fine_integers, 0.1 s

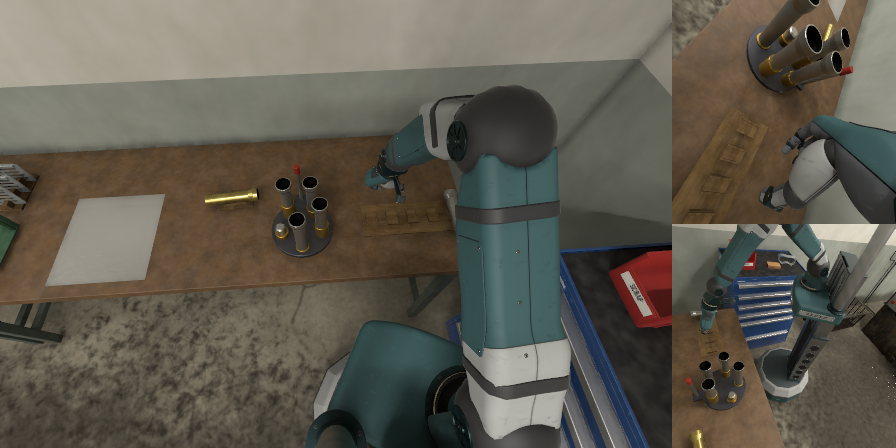R 544 277 997, 41 -41 -81, 0 89 -45, 37, tips 15 11 124, 15 83 126, 7 43 74. Base. Camera -1 200 1737, 44 20 -88, 42 -91 0
54440,27726,99734,-1343,26545,-6331,3716,1512,1080,12422,1511,8285,12573,661,4307,7429,0,0,0

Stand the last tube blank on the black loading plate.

58217,23461,98153,-2571,26559,-7358,3710,1508,1091,12424,1515,8289,12571,663,4310,7365,10,1,4
